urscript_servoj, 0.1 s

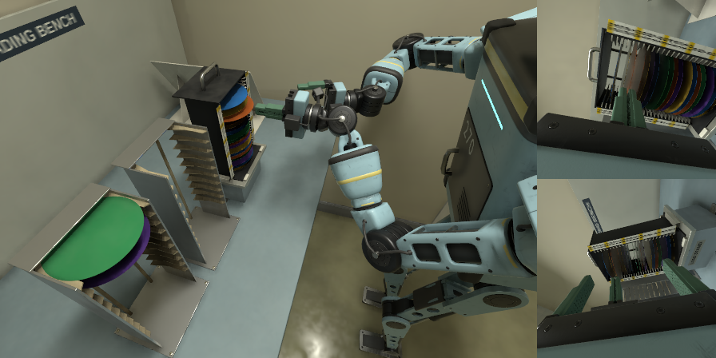R joints 75 55 -87 131 -27 -55 5, 505 -141 260, 93 37 0, 0 -1 -100, 110. L joints 45 -10 -41 100 -44 -62 -48, 586 -21 312, 100 -1 0, 0 0 -100, 2. Torso joints 499. Base. Camera 361 543 694, 24 -64 -73, -95 -31 -4
servoj([1.3132, 0.9642, -1.5191, 2.2854, -0.4725, -0.9537, 0.0876]) # right
rq_move(0) # right
servoj([0.7867, -0.1810, -0.7077, 1.7523, -0.7718, -1.0764, -0.8311]) # left
rq_move(250) # left
set_torso([0.499])
set_base([0.000, 0.000, 0.0000])

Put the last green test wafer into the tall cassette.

servoj([0.7926, -0.1819, -0.7039, 1.7413, -0.7697, -1.0707, -0.8280]) # left
rq_move(241) # left
